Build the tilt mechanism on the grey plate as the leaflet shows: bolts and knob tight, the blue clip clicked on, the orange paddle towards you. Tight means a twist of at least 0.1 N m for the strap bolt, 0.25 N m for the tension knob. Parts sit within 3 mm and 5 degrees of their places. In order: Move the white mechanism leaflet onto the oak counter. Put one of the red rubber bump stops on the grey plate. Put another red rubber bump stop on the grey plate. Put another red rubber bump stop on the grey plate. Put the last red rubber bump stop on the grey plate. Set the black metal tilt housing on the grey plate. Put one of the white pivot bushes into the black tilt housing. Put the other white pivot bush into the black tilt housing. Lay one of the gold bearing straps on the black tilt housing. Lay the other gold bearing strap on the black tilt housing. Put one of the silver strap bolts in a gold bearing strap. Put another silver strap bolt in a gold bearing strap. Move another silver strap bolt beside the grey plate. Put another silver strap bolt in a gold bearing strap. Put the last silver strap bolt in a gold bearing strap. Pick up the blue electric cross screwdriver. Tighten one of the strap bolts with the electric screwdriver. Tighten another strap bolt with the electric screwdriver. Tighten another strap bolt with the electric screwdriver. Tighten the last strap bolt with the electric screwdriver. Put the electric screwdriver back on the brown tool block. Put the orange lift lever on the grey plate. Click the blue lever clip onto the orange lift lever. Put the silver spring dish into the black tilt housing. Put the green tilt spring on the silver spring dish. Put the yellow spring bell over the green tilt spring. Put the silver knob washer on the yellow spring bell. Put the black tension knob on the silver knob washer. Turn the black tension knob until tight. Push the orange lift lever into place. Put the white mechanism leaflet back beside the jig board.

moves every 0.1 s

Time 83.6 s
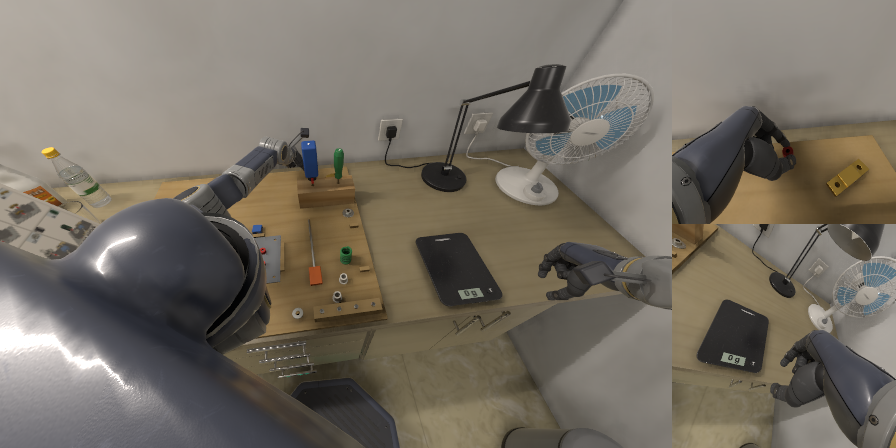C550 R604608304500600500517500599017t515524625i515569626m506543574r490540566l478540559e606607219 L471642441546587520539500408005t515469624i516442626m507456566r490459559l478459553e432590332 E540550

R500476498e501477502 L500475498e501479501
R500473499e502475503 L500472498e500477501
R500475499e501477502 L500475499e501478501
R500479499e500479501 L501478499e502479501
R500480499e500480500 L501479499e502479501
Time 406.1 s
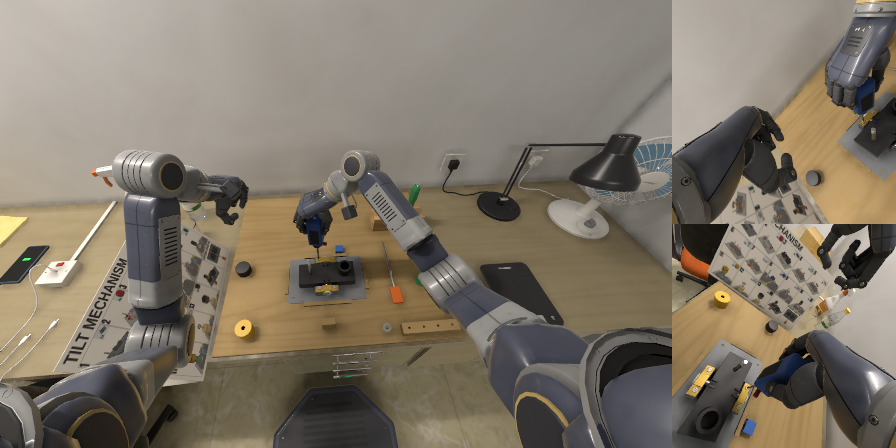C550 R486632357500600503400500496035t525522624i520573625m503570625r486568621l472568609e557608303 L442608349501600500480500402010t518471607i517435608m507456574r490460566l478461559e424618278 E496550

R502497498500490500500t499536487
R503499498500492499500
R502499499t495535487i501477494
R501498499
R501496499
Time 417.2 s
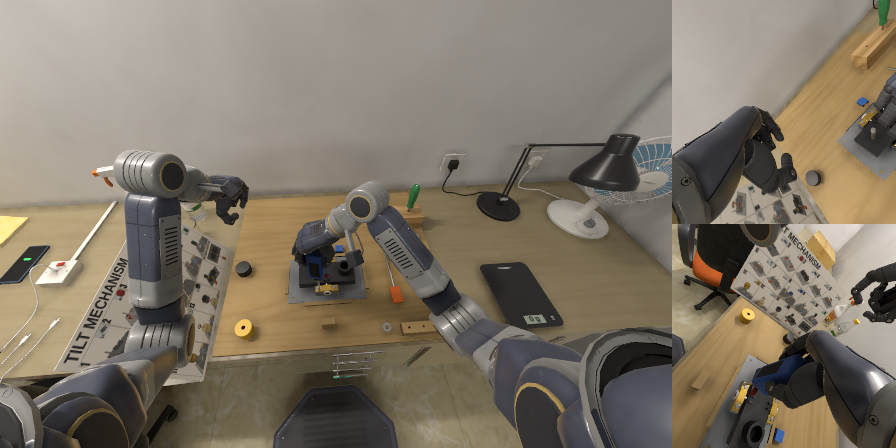C550 R488632331500600505400500498035t525523624i520573625m504571626r487568621l472568609e563621288 L442609350501600500480500402010t518471607i517435608m507456574r490460566l478461559e424618279 E496550

R502499499501490500500
R501498499500490500500t498536486r501495498
R501497499
R501496499
R500495499
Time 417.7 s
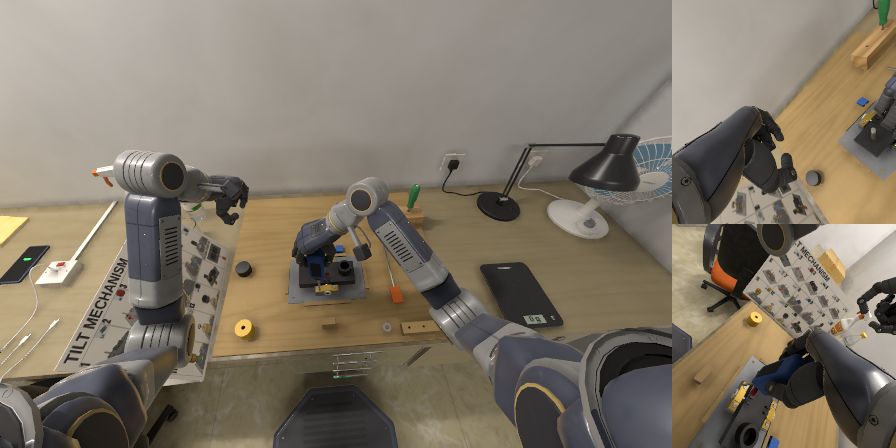C550 R489632331499600505401500486034t525523624i520573625m504570626r487567621l472568609e563619290 L442609350501600500480500402010t518471607i517435608m507456574r490460566l478461559e424618279 E496550

R500495498
hold
hold
hold
hold
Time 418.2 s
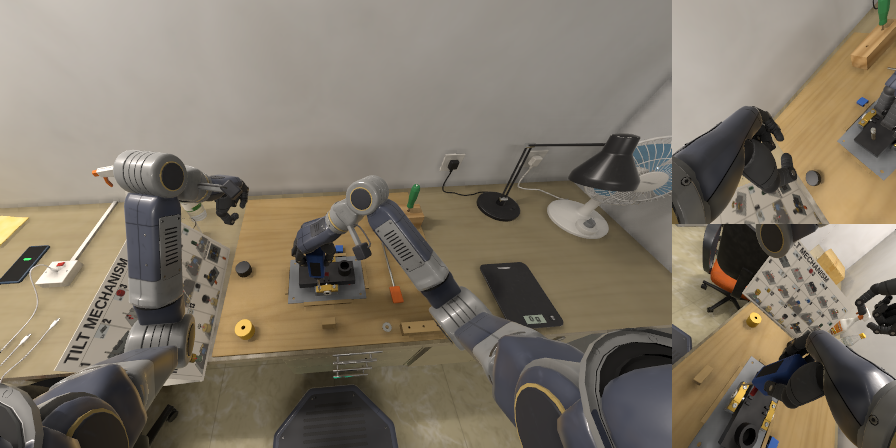C550 R488631331499600506401500486034t525523624i520573625m504570626r487567621l472568609e563619291 L442609350501600500480500402010t518471607i517435608m507456574r490460566l478461559e424618279 E496550

hold
R501497499
R501496499t498536486
hold
hold
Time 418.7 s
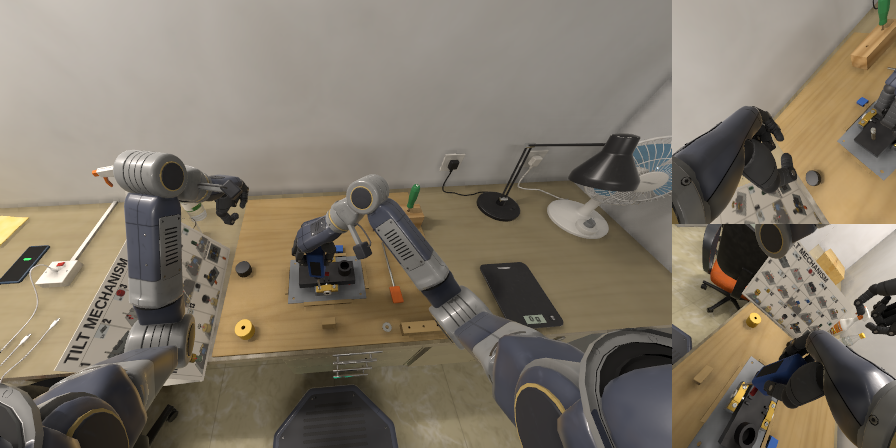C550 R489631331499600505401500486034t526523624i520573625m504570626r487567621l472568609e563619291 L442609350501600500480500402010t518471607i517435608m507456574r490460566l478461559e424618279 E496550

hold
R501496498500501500500
R502494499500503500500
R505493500500507500500
R507494500500511500500
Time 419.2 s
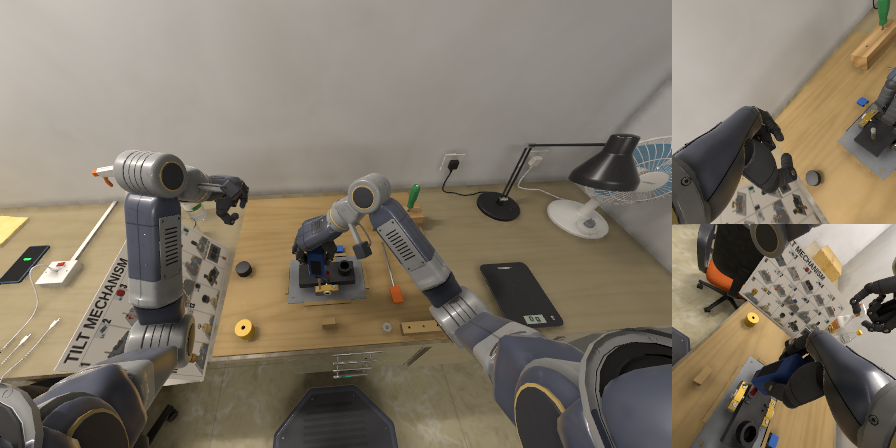C550 R489629331499600505400500491034t526523624i520573625m504570626r487567621l472568609e563619291 L442609350501600500480500402010t518471607i517435608m507456574r490460566l478461559e424618279 E496550

R509496499500514500500
R509497500500516500500
R509497500500516500500
R509497500500516500500
R510497500500516499500
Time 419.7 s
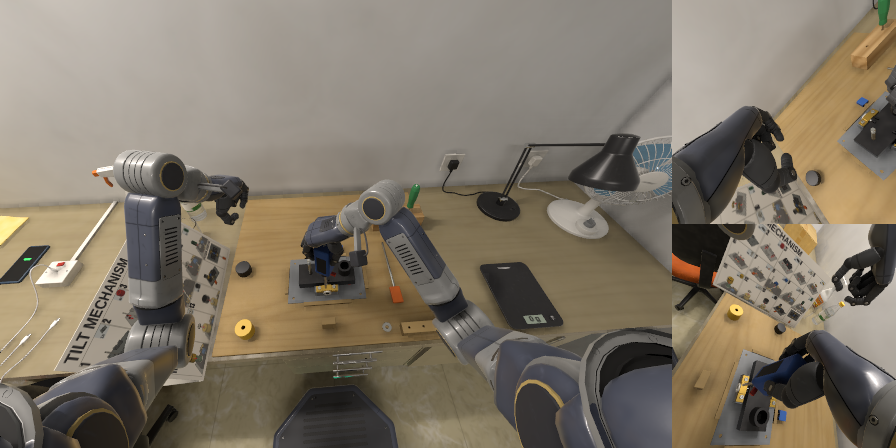C550 R494628332501600505402500520034t526523624i520573625m504570626r487567621l472568609e564623285 L442609350501600500480500402010t518471607i517435608m507456574r490460566l478461559e424618279 E496550

R510497500500516499500
R508499500501515500500
R507500500501513500500t499535486
R505501499500509500500
R503502499500505500500
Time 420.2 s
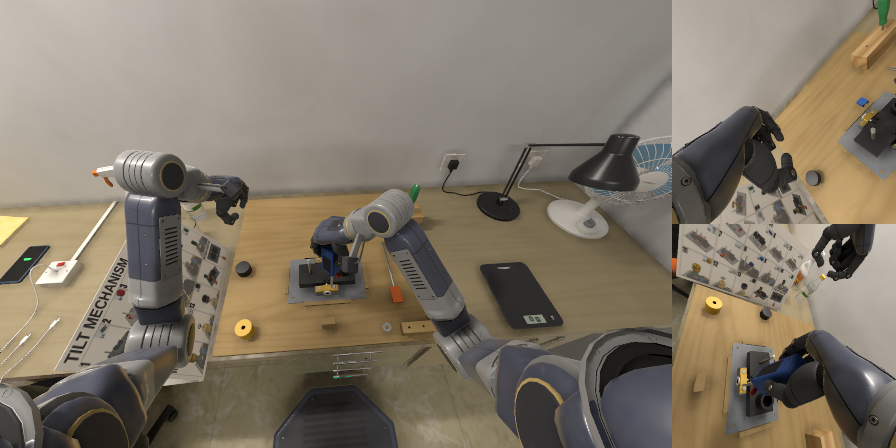C550 R498628332502600505410500544034t528523624i520573625m504570626r487566621l472568609e564626280 L442609350501600500480500402010t518471607i517435608m507456574r490460566l478461559e424618279 E496550

hold
hold
R501499499
Rt496534487i500478494
hold
R501500500502499499500
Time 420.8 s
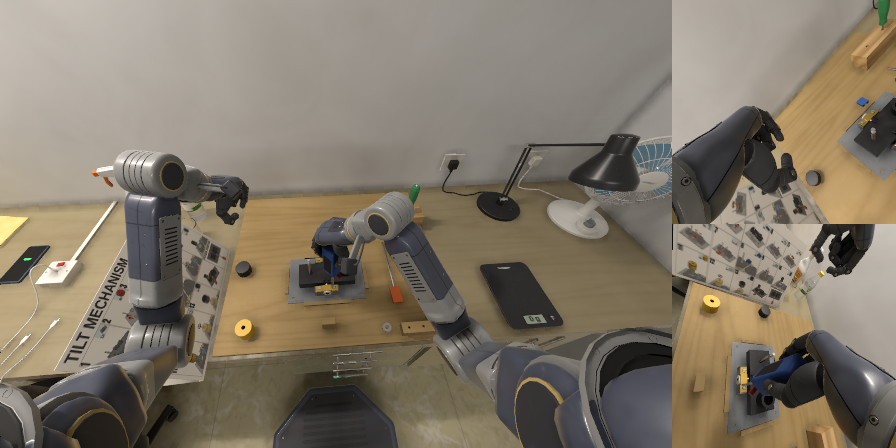C550 R499629332503600505411500545034t528523624i520574625m504570626r487566621l472568609e564626279 L442609350501600500480500402010t518471607i517435608m507456574r490460566l478461559e424618279 E496550

R502501501503498499500
R502502501503498499500
R502503500
R501503499501499500500t495534487
R500502499
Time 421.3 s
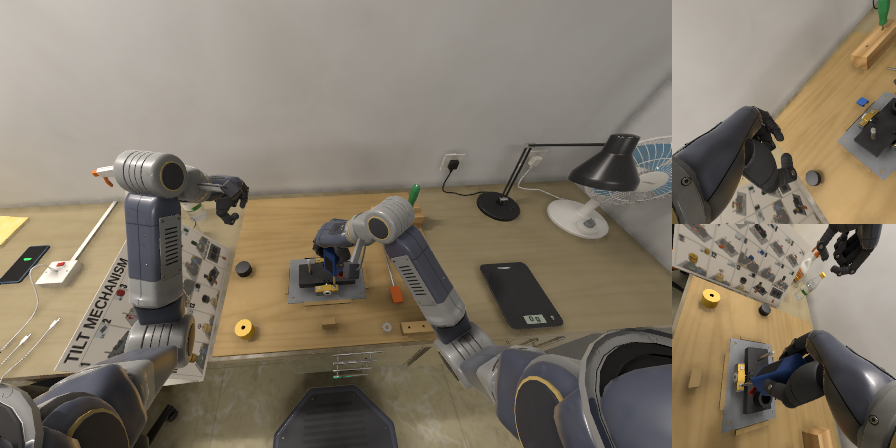C550 R499631333503600509410499543034t528523624i520574625m504570626r487566621l472568609e564627277 L442609350501600500480500402010t518471607i517435608m507456574r490460566l478461559e424618279 E496550

R500501499
hold
hold
R501502499
R501503499
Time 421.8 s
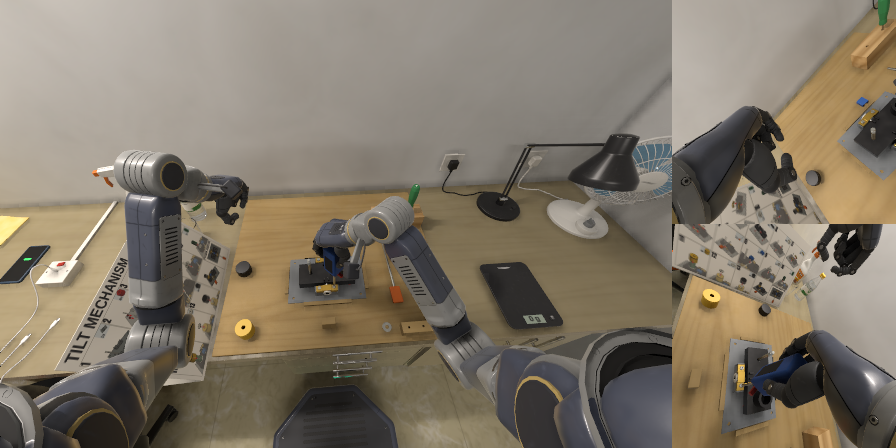C550 R499631334503600509410499543034t528523624i520574625m504570626r487566620l472568609e564627277 L442609350501600500480500402010t518471607i517435608m507456574r490460566l478461559e424618279 E496550

R501504499
hold
Rt494534487
R501505500500501499500
hold
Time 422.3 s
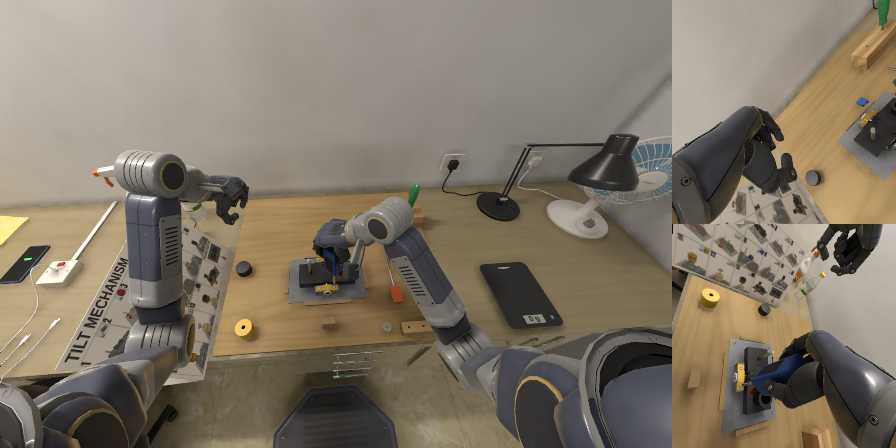C550 R499631334504600509410499543034t527523624i520573625m504570626r487566620l472568609e564627277 L442609350501600500480500402010t518471607i517435608m507456574r490460566l478461559e424618279 E496550

hold
R501504499
hold
R501504499
hold
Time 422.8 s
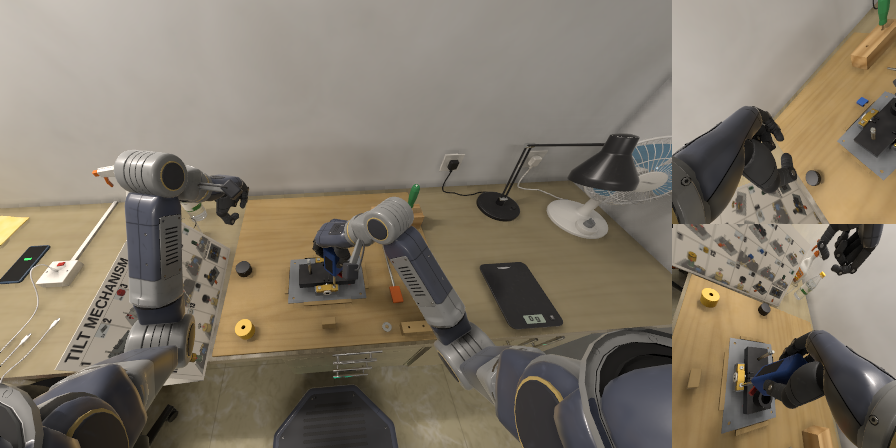C550 R499632334504600509410499543034t527523624i520573625m504570626r487566620l472568609e564627277 L442609350501600500480500402010t518471607i517435608m507456574r490460566l478461559e424618279 E496550

R501504499
hold
hold
R501504499
hold
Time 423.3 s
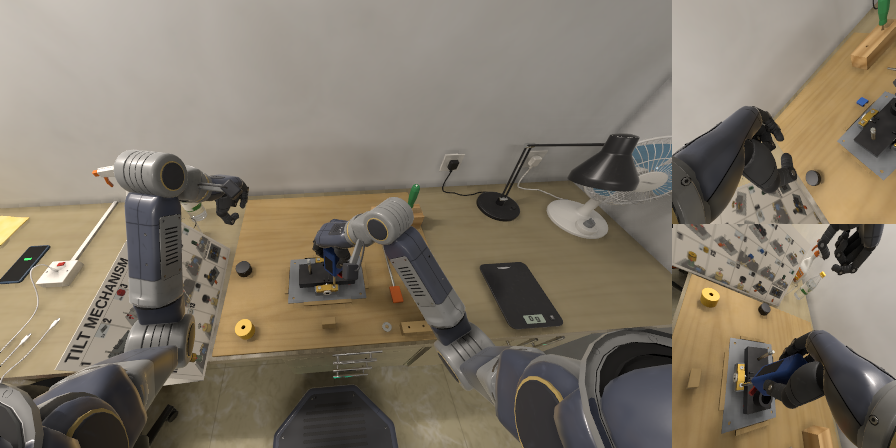C550 R499632334504600509410499543034t527523624i520573625m504570626r487566620l472568609e564627277 L442609350501600500480500402010t518471607i517435608m507456574r490460566l478461559e424618279 E496550

Rt493534487
hold
hold
hold
hold
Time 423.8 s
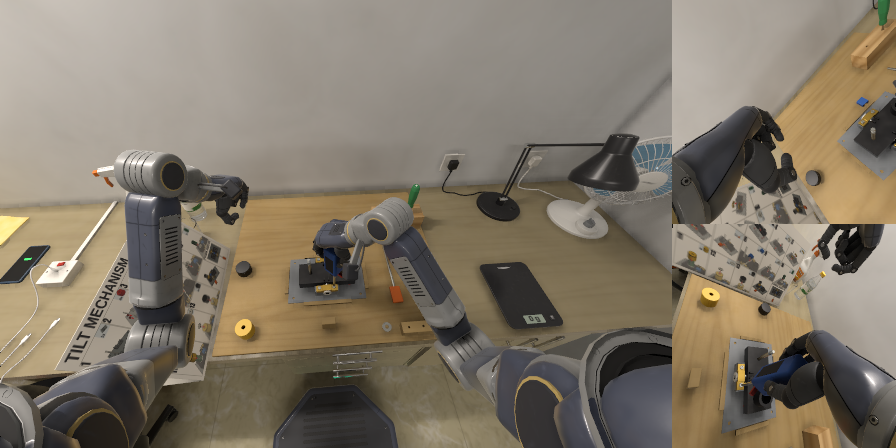C550 R499632334504600509410500543034t526523624i520573625m504570626r487567621l472568609e564627277 L442609350501600500480500402010t518471607i517435608m507456574r490460566l478461559e424618279 E496550

hold
R501504499
hold
R501504499500501500500
hold
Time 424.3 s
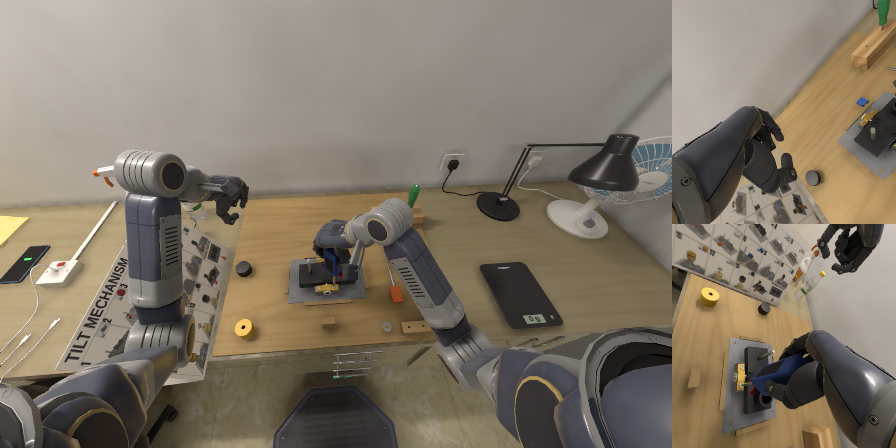C550 R499632334504600509410499544034t526523624i520573625m504570626r487567621l472568609e564628276 L442609350501600500480500402010t518471607i517435608m507456574r490460566l478461559e424618279 E496550

R501505500
hold
R501504499
Rt496535487
R501505499
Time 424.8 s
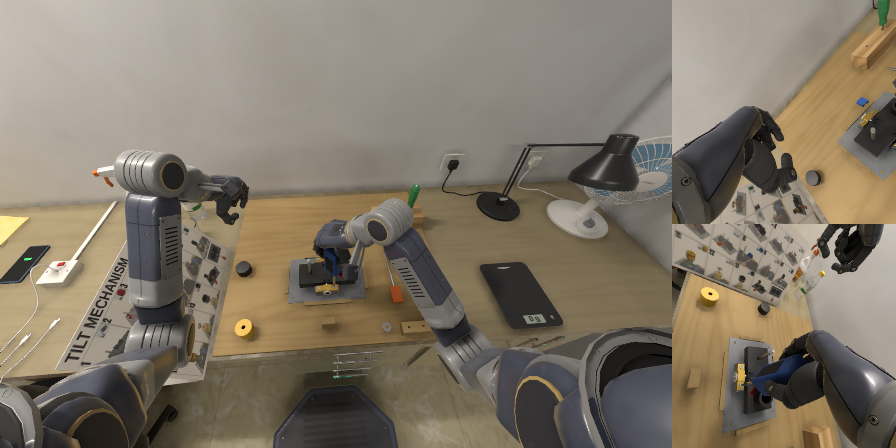C550 R499632334504600509410499544034t526523624i520573625m504570626r487567621l472568609e564628276 L442609350501600500480500402010t518471607i517435608m507456574r490460566l478461559e424618279 E496550

hold
hold
hold
hold
R501505500
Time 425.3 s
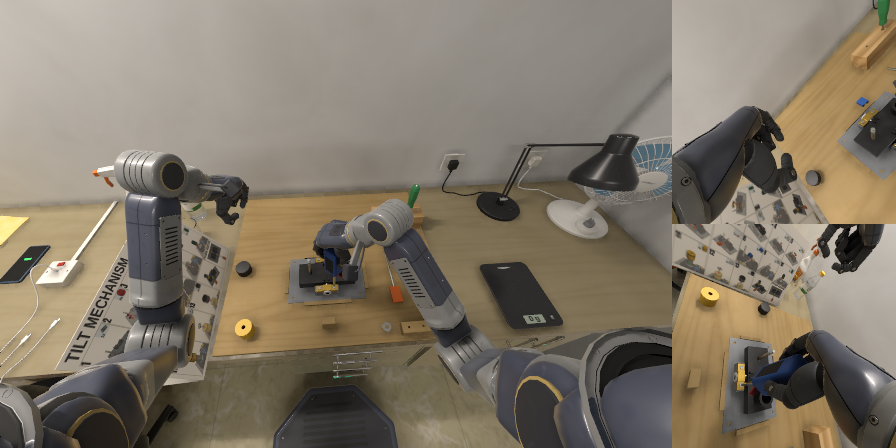C550 R499632334504599509410499544034t526523624i520573625m504570626r487567621l472568609e564628276 L442609350501600500480500402010t518471607i517435608m507456574r490460566l478461559e424618279 E496550

R500505500499501500500
hold
R501505499
hold
hold
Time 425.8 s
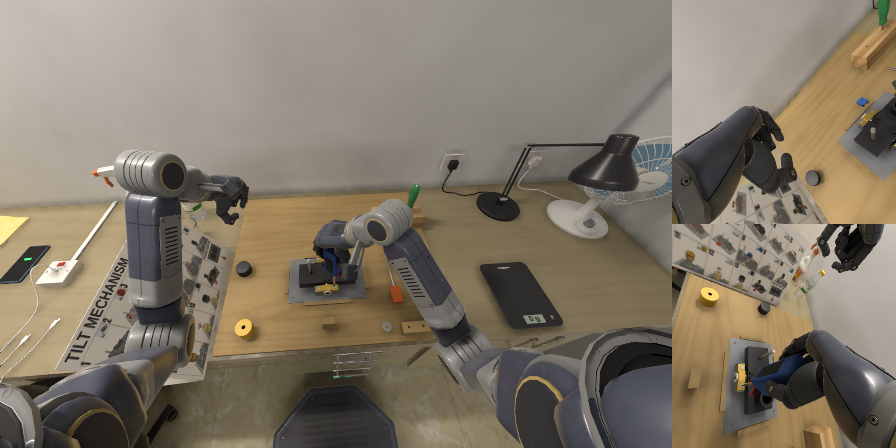C550 R499633334504600509410499545035t525522624i520573625m504570626r487568621l472568609e564628276 L442609350501600500480500402010t518471607i517435608m507456574r490460566l478461559e424618279 E496550

hold
hold
R501505500t501536487i500480495
hold
R501499500500500500500t505538486i499482495r500494498
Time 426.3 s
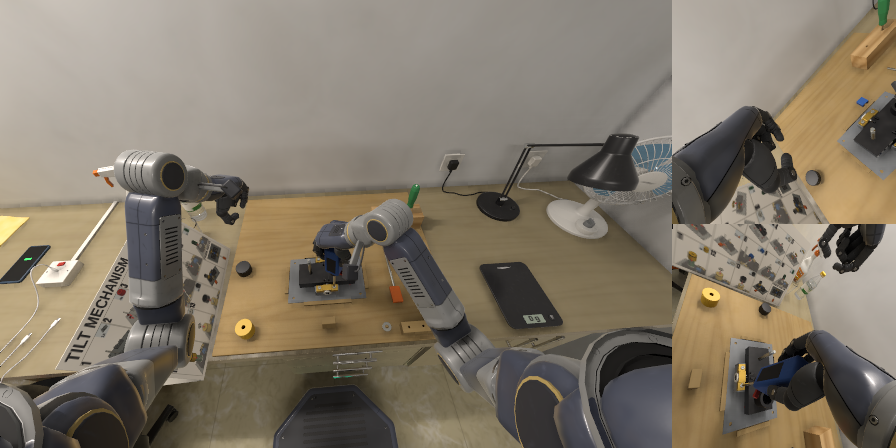C550 R499633334504600509410499543036t518519624i521570625m504571626r487571621l472568609e564628276 L442609350501600500480500402010t518471607i517435608m507456574r490460566l478461559e423618280 E496550

R501499500t508539486i499484496
Rt511540485m500489496
Rt514541484i499486496r501493498
hold
Rt515541484m499488496
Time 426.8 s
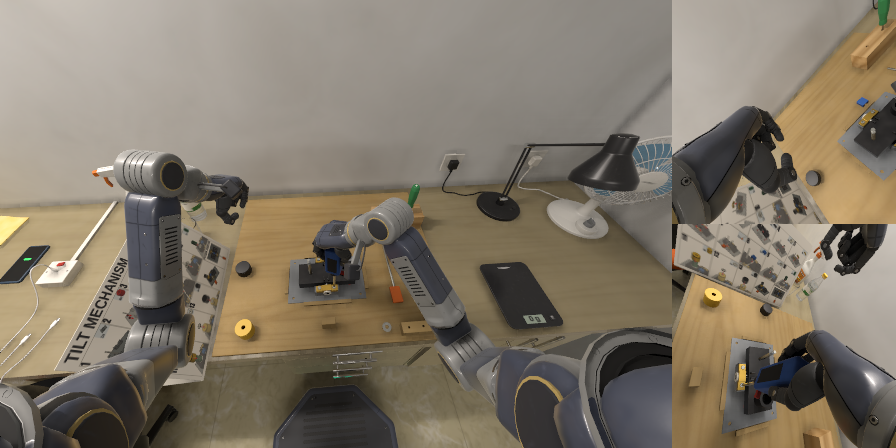C550 R499633334503600509409500542037t516519625i521570625m505572626r487573621l472568609e564628276 L442609350500600500480500402010t518471607i517435608m507456574r490460566l478461559e423618279 E496550

R500499500500500500500
R501499499500492500500
R501498499501486500500
R501498498501484500500i498483495r500493498
R501497498500483501500
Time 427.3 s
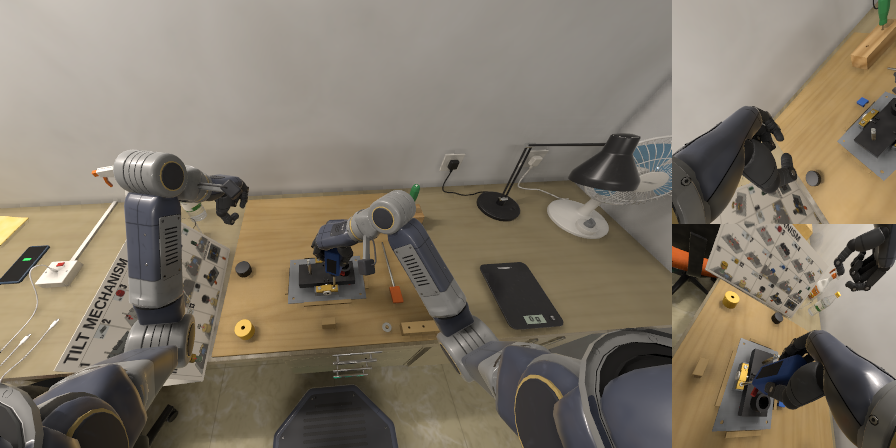C550 R499632333502600509402500519035t525522624i520572625m504571626r487569620l472568609e565626279 L442609350500600500480500402010t518471607i517435608m507456574r490460566l478461559e423618279 E496550

R501496498500482501500t508537485i499481495
R500496497500485500500
R500495498t502534486i500478494r500497500
R500494498500499500500t499533487r500500501
R500493498
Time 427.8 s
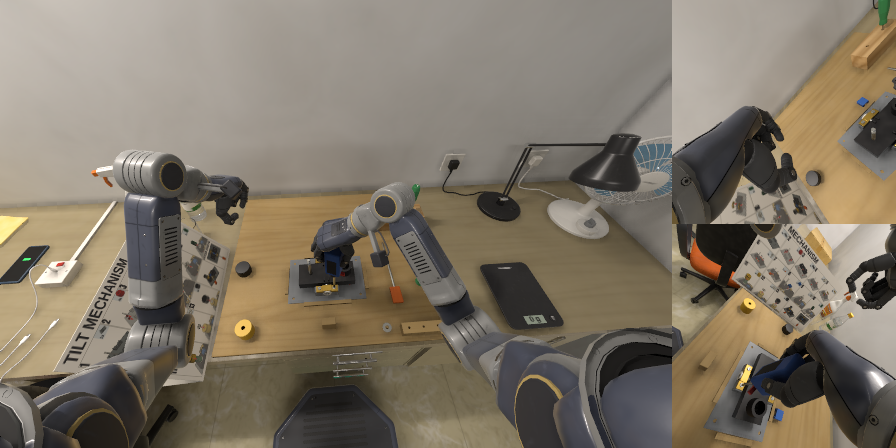C550 R500632333500600509400500501033t531524624i518573625m503569625r487566620l472568609e567623283 L442609350501600500480500402010t518471607i517435608m507456574r490460566l478461559e424618278 E496550

R500492498t498533487r501498500
hold
R501492498t490534487i502478494r500498500
hold
hold
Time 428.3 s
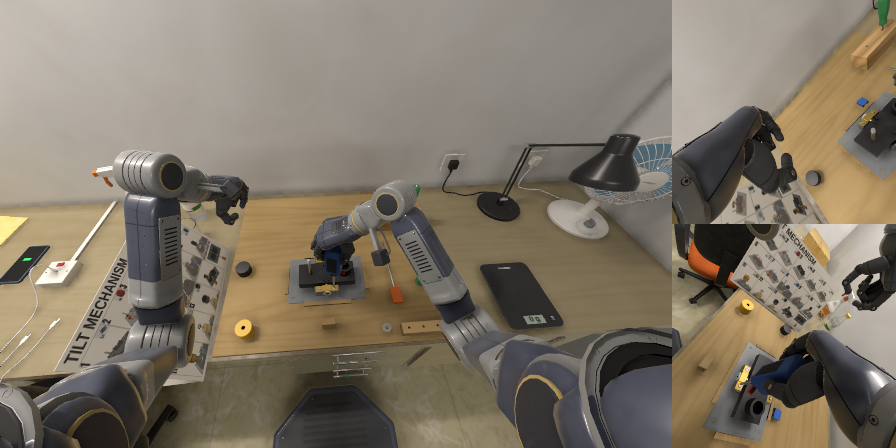C550 R500630333499600510400499502034t527523624i520574625m503570626r487566621l472568609e567623284 L442608350501600500480500402010t518471607i517435608m507456574r490460566l478461559e423618279 E496550

hold
hold
R500501500
R500501500t496535487i500479494r501496499
hold
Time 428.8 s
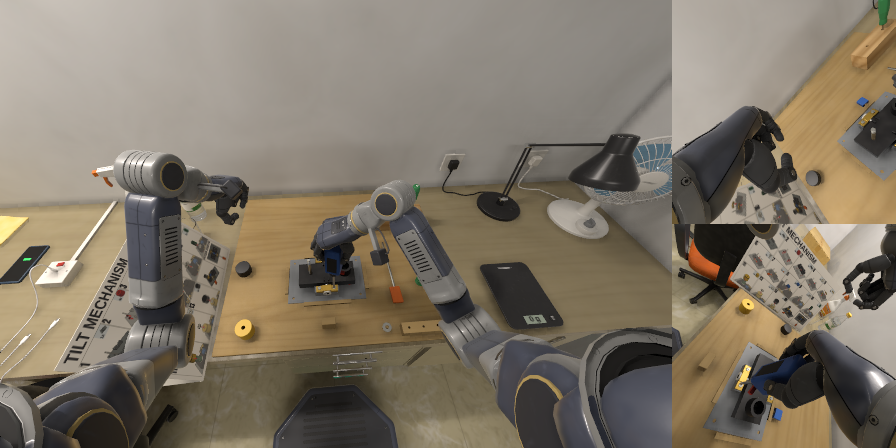C550 R500631333500600509400500502034t527523624i519574625m503570626r488567621l472568609e567623284 L442609350501600500480500402010t518471607i517435608m507456574r490460566l478461559e424618279 E496550

hold
hold
hold
Rt497535486r500496499
hold
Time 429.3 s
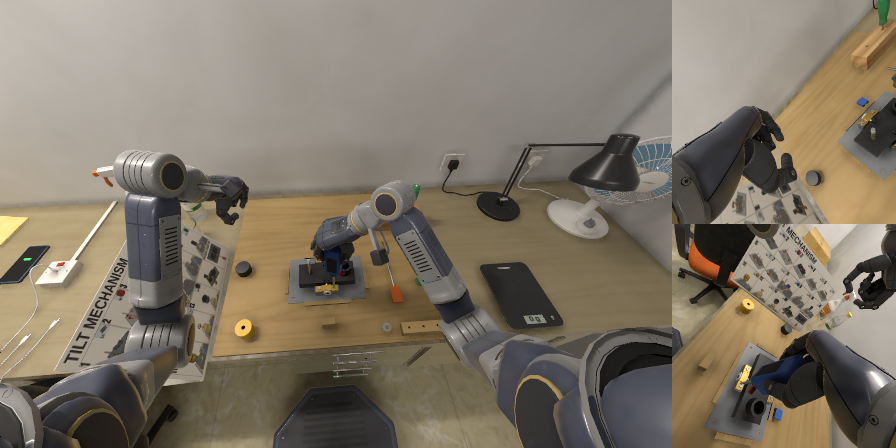C550 R500631333500600509400500502034t527524624i519574625m503570626r488566621l472568609e566623284 L442609350501600500480500402010t518471607i517435608m507456574r490460566l478461559e424618279 E496550

hold
R501501499
R501502499
R500502498500496500500t497534487
R500501498501492500500
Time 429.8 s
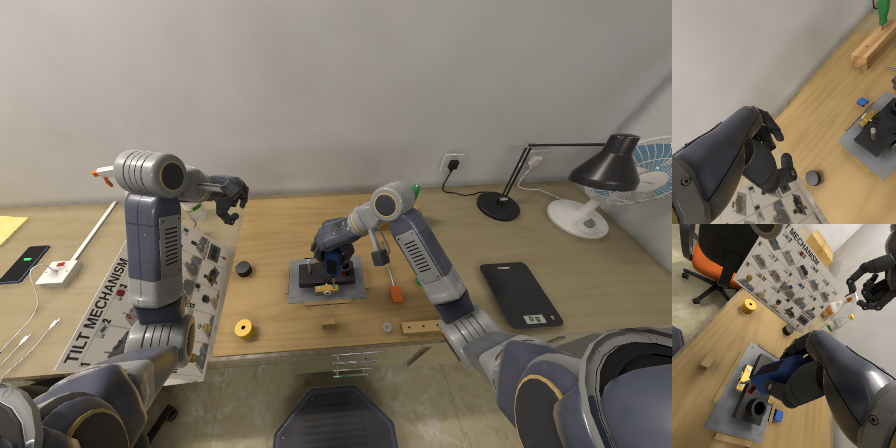C550 R499632333499600509400500498033t528524624i519574625m503570626r487566621l472568609e567623284 L442609350501600500480500402010t518471607i517435608m507456574r490460566l478461559e423618279 E496550

R501500499501490500500
R501498499500490500500
R501497499500494500500
R501497499500498500500
R501496499t497534487r500496499
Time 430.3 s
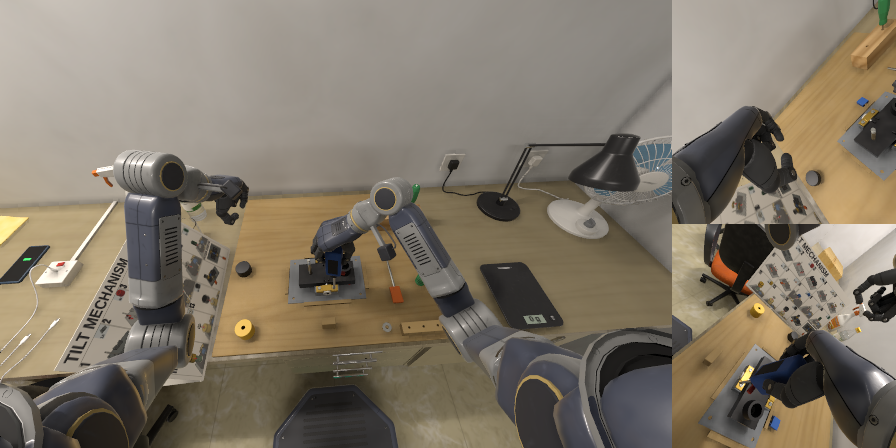C550 R500632333498600509401500487033t529524624i519574625m503570626r487566621l472568609e567622286 L442609350501600500480500402010t518471607i517435608m507456574r490460566l478461559e424618279 E496550

R500494499
hold
hold
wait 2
R501498498
R501497498
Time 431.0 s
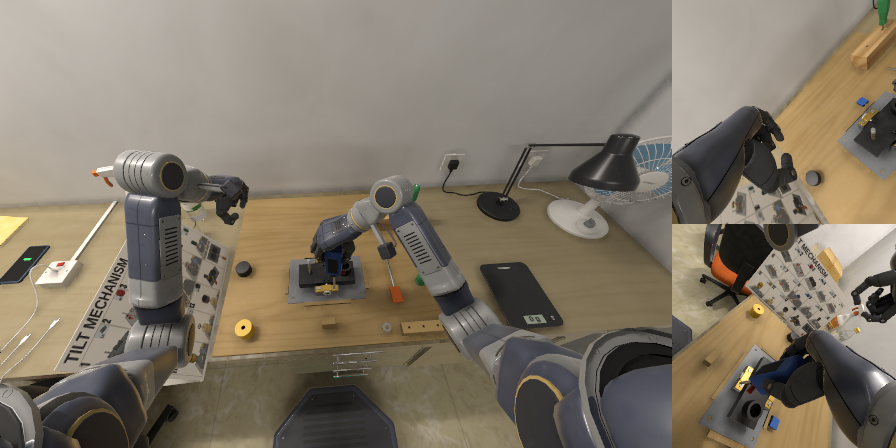C550 R500631333498600509401500487033t529524624i519573625m503569625r487565621l472568609e567621287 L442609350501600500480500402010t518471607i517435608m507456574r490460566l478461559e424618279 E496550

R500497498
hold
hold
R502493500500501500500
R503486503500503500500
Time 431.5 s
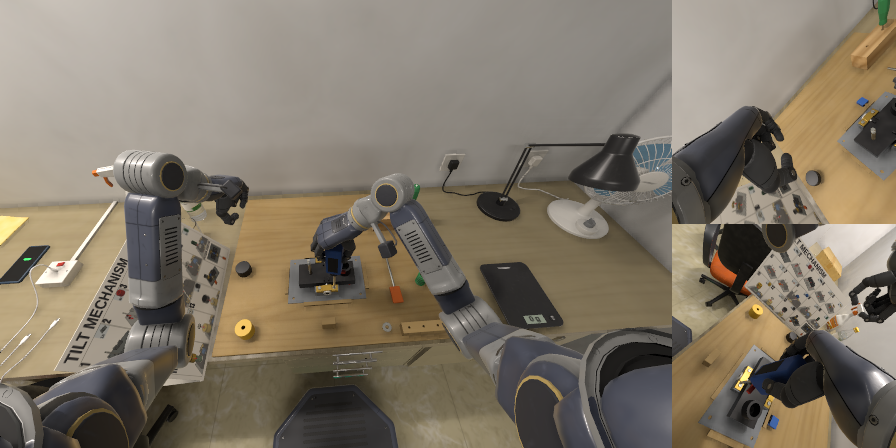C550 R500629334498600509401500488033t529524624i519573625m503569625r487565621l472568609e567621287 L442609350501600500480500402010t518471607i517435608m507456574r490460566l478461559e424618279 E496550

R506478508500508500500t497534487r501496499
R510471513500513500500
R513469517501516500500
R514472520501517500500
R517481524500517500500
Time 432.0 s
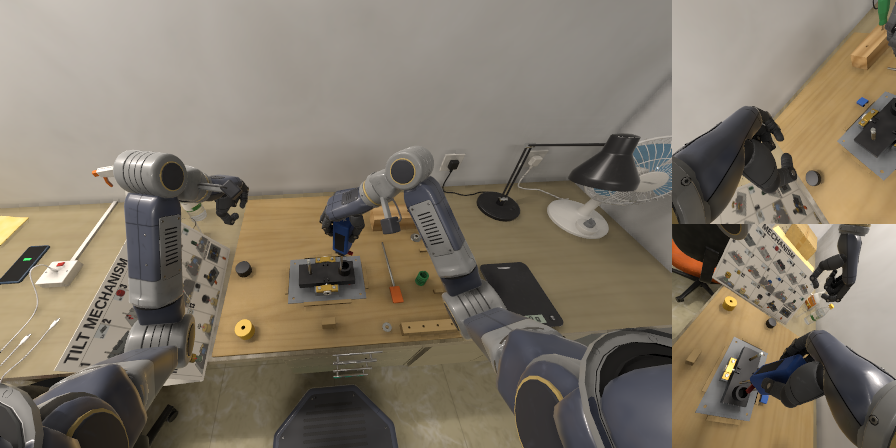C550 R506615343501600510401499514032t531524623i519573625m503569625r488564621l472568609e568616294 L442609350501600500480500402010t518471607i517435608m507456574r490460566l478461559e423618279 E496550

R519491528500517500500
R521498531500517500500
R522500532501517500500e508494503
R522501532501517500500e508494503
R522502532501518500500
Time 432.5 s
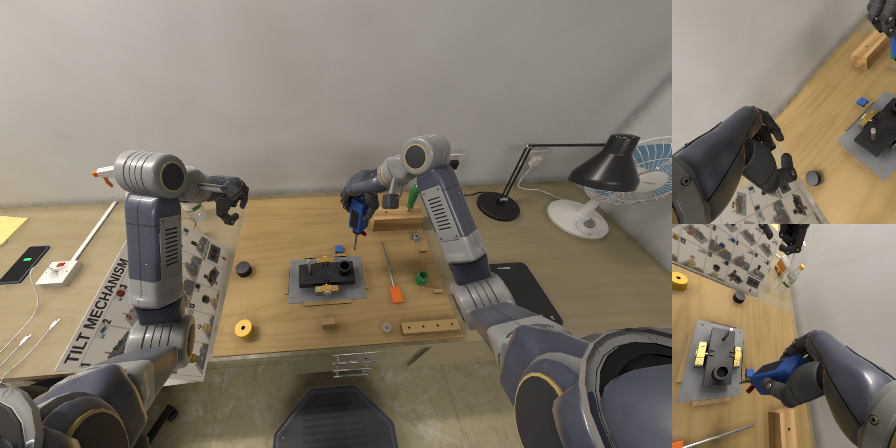C550 R518615361504600509411499545032t531524623i519573625m503569625r488564621l472568609e571612296 L442609350500600500480500402010t518471607i517435608m507456574r490460566l478461559e423618279 E496550

R522502532501518500500
R522501532501517500500
R522501532500517500500
R522501532500517500500
R521502532501517500500
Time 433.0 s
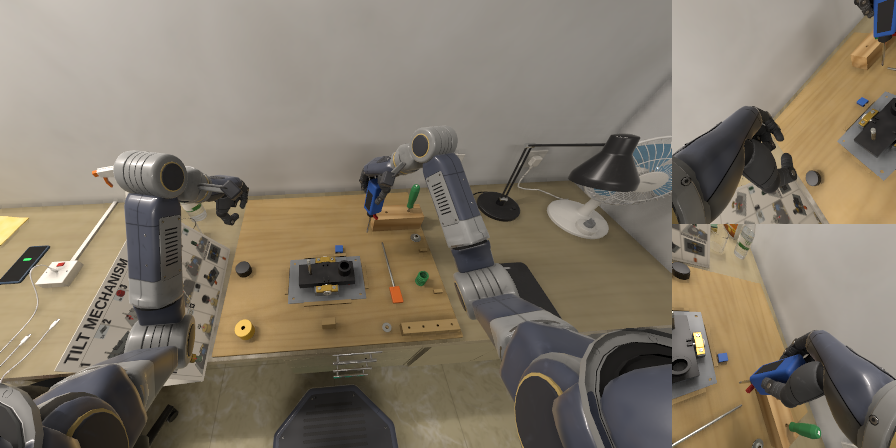C550 R530617379506600506430499572032t531524623i519573625m503569625r488564621l472568609e572609299 L442609350500600500480500402010t518471607i517435608m507456574r490460566l478461559e423618278 E496550

R521501532501517499500
R521501532501517499500
R521500532501518500500
R521501532501518500500
R521501532501517500500t494534488r500497499
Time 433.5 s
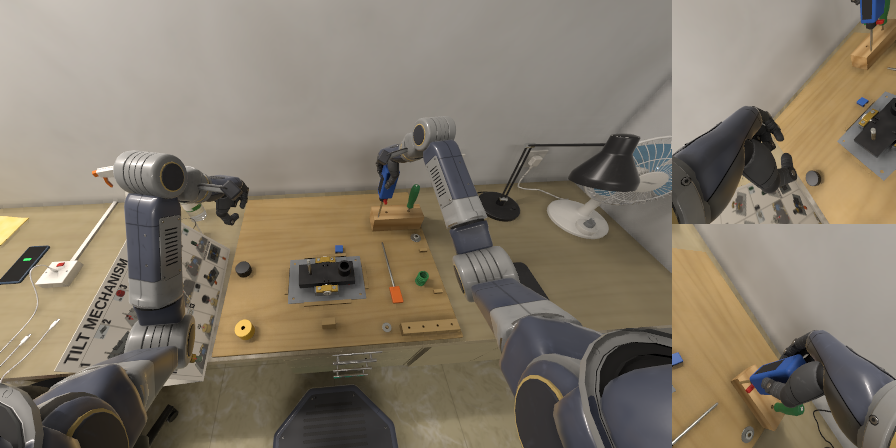C550 R542619397508600504457500591032t531524623i519573625m503569625r488564621l472568609e571603305 L442609350500600500480500402010t518471607i517435608m507456574r490460566l478461559e423618278 E496550

R519503530501515499500
R517504525501514499500
R510506516501509500500
R505506507501504500500
R501503501
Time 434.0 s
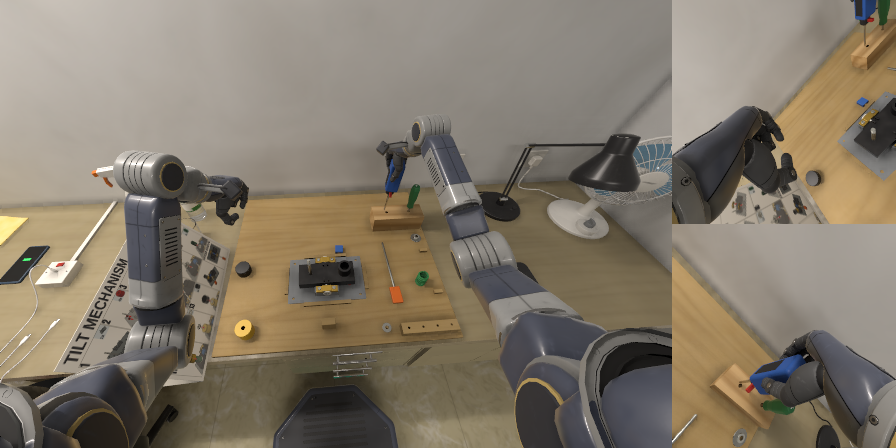C550 R548623407509600503474500597032t531524624i519574625m503569625r488564621l472568609e569597309 L442609350500600500480500402010t518471607i517435608m507456574r490460566l478461559e423618278 E496550

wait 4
Rt493533487i501478494r501496499
hold
hold
hold
R499499499500501498500
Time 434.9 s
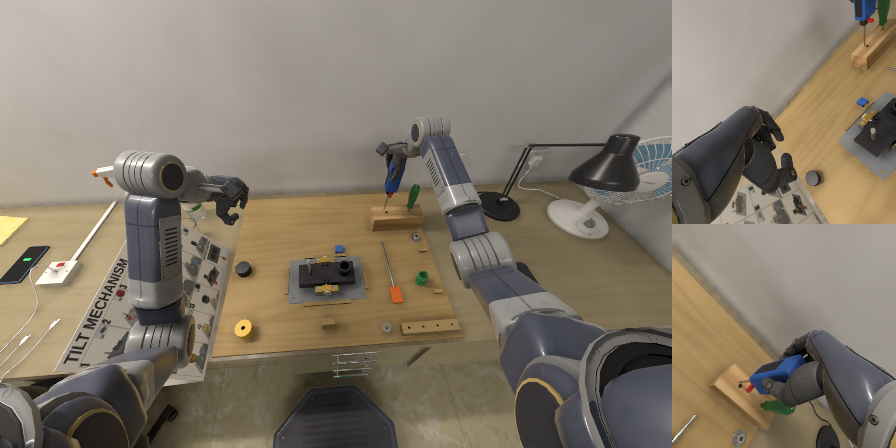C550 R548623407509600503474499596032t531524623i518574625m503569625r488563621l472568609e569597309 L442609350500600500480500402010t518471607i517435608m507456574r490460566l478461559e423618278 E496550

R499501500499501496500
R499504500499500496500
R500505500500500497500
R500505499
R500504499
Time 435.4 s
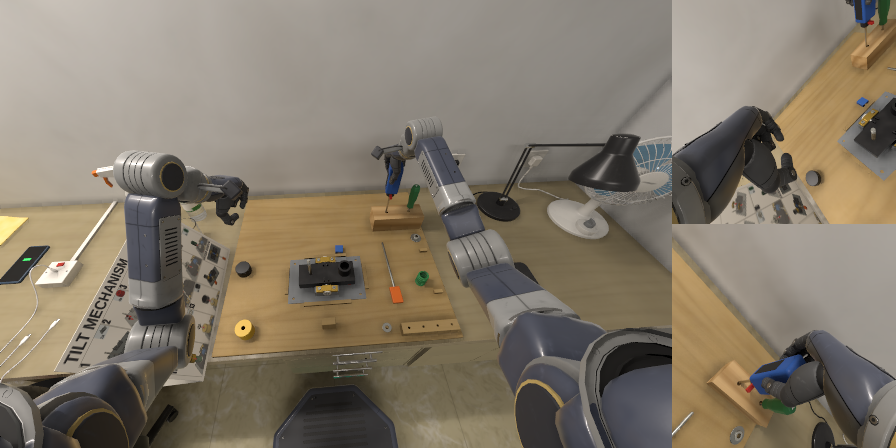C550 R548626408515599502475502597032t531524623i518574625m503569625r488563621l472568609e568597310 L442609350500600500480500402010t518471607i517435608m507456574r490460566l478461559e423618278 E496550

hold
Rt492533488m501491497
R500498498
hold
hold
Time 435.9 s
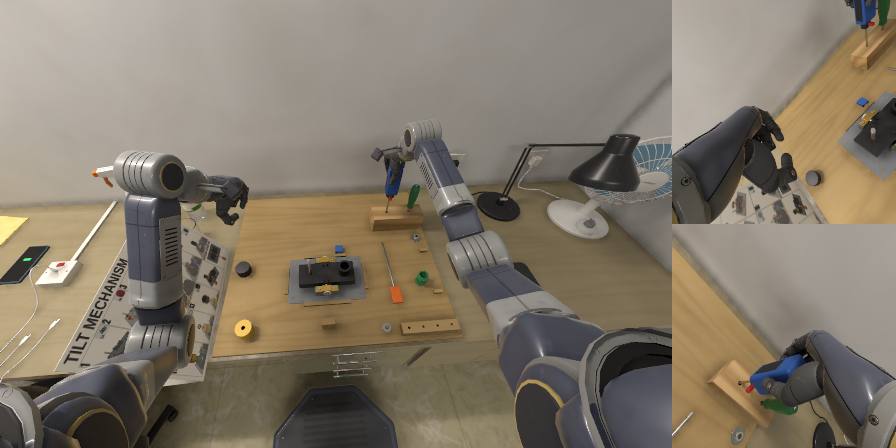C550 R548627408515599502475502597032t531524623i519574625m504569625r488564621l472568609e568597310 L442609350500600500480500402010t518471607i517435608m507456574r490460566l478461559e423618278 E496550

R500508499
R500519499
R500525498
R500525498
R500520498
